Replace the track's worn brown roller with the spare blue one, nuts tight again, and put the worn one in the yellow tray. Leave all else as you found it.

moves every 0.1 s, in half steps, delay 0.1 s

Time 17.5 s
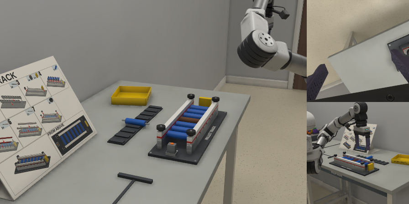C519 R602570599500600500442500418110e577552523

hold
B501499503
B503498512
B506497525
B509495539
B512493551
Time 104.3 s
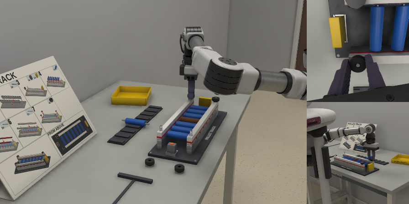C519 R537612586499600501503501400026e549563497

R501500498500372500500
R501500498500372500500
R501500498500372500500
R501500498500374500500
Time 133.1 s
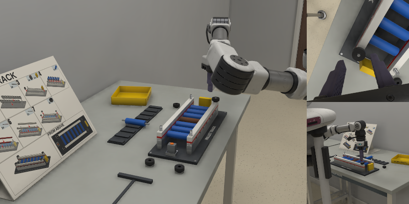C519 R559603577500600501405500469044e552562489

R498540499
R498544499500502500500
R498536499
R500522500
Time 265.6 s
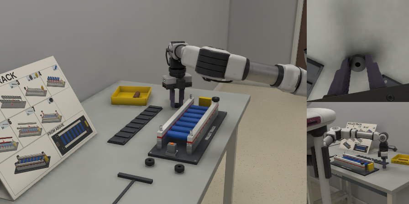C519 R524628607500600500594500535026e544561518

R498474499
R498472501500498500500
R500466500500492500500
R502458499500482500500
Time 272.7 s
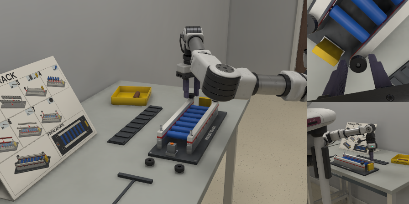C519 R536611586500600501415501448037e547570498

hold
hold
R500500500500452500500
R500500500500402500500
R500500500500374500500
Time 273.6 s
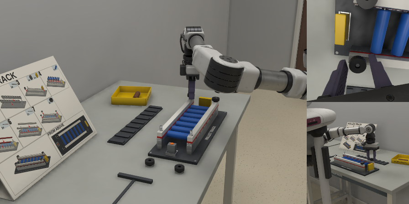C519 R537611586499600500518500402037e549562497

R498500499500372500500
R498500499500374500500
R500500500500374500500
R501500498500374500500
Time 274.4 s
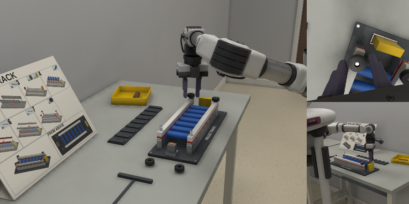C519 R536611586500600499593500538037e552552497

R500500500500374500500e500502500
R500502500502374501500e496514499
R500498500500372500500e500500500
R502500501500372500500e502492501
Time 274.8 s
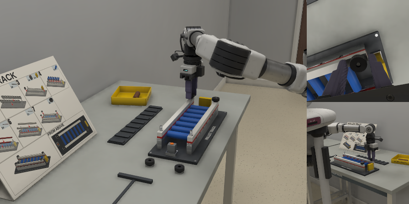C519 R536611586500600500530500595037e552553497

R499500502500372500500e499500502
R500500500500374500500
R498500499500374500500e498508499
R499498498500372500500e500500500
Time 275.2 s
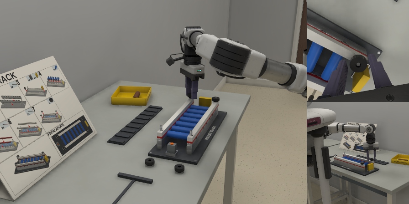C519 R536611586500600500445500583037e552552497

R500500500500380500482
R500500500500418500500
R502500501500462500500
hold
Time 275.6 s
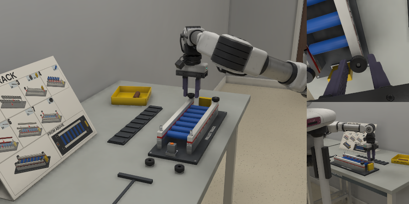C519 R536611586500600501408500538027e553549497

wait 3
R502500499500502500490
hold
hold
R502500499498550499500
R502500499498600499500e486536498
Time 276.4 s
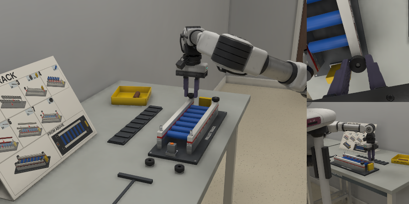C519 R536611586500600501408500539027e553550497

R502500499500626500500
R502500499500628500500
R502500499498630499500
R502500499498630499500
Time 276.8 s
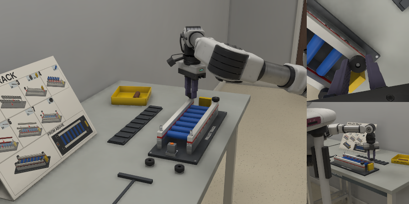C519 R536611586500600500468500595027e550558497

R503500497500630500500
R503502497498630499500e489542501
R503500497498630499500
R503500497498630499500
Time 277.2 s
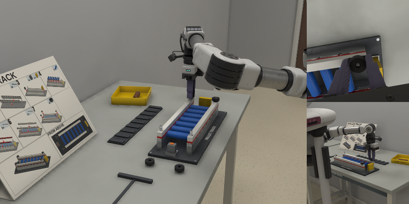C519 R536611587500600500553500585027e548565497

R503500497498630499500
R503502497498630499500e502494501
R503502497498630499500
R501502496498630499500
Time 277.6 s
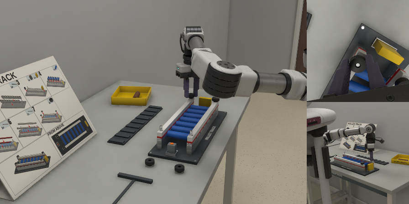C519 R536611587500600500599500512027e548566497

R501500496498630501500e501498498
R501500496499630502500e502488499
R501500498499630502500
R501500498500630500500
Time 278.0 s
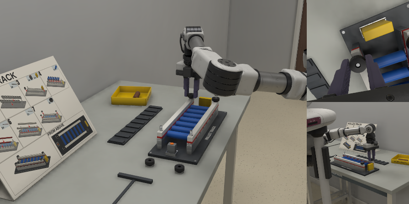C519 R537611586500600500572500431027e548567497

R501500498500630500500e501498496
R501500498500630500500
R501502498500628500500
R501502498500628500500e501500496
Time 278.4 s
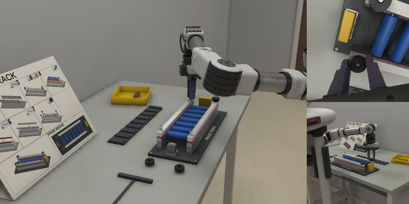C519 R537611586500600500491500400027e547568498

R501502498500628500500e503488497
R501502498500620500515
R501502498500580500510
R502502501500538500500
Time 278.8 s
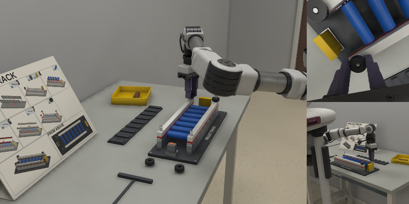C519 R536611586500600500419500441027e547568498

hold
hold
hold
hold
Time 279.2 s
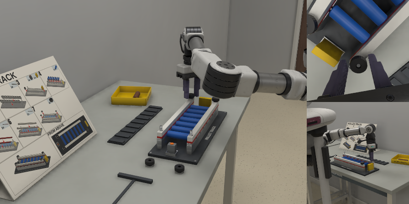C519 R537612586500600500415500448037e547568498

hold
R500500500500452500500
R500500500500402500500
R498500499500374500500
R498500499500372500500
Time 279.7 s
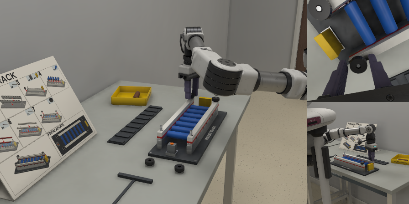C519 R537612586500600500453500411037e548565497

R498500499500372500500
R500500500500374500500
R500500500500374500500
R501500498500372500500
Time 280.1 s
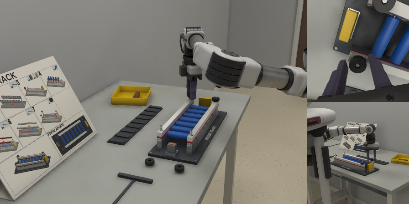C519 R537612586500600500539500408037e550558497

R500498500500372500500e515456498
R500498500500374500500e513464500
R500500500500374500500e504490499
R500500500500372500500e502496499
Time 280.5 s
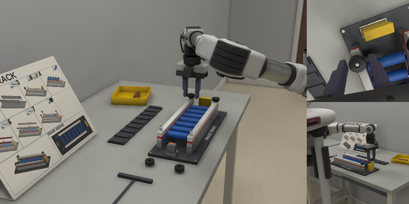C519 R537612586500600499596500472037e552552497

R500500500500372500500e498506499
R500498500499374502500e500498500
R500500500500374500500e500500500
R500500500500372500500e500500500
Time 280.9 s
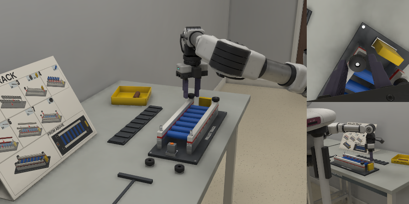C519 R536612586500600499582500557037e552552497

R500500500500372500500e500498500
R500500500500374500500e498506499
R502500501500374500500e502496501
R500500500500372500500e500502500
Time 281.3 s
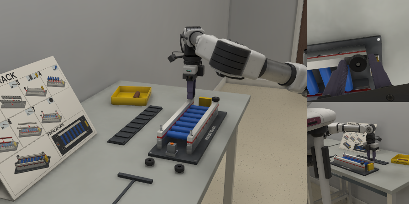C519 R536612586501600500508500600037e552553497

R500500500499372502500e500498500
R500500500500372500500e500498500
R500500500500374500500e498504499
R500500500500380500482
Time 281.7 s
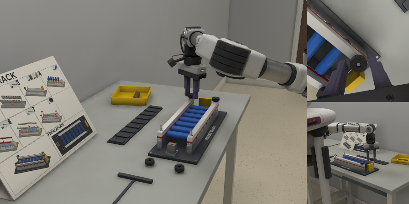C519 R536611586500600500436500576037e552552497

R500500500500420500500
R500498500500462500500
hold
hold
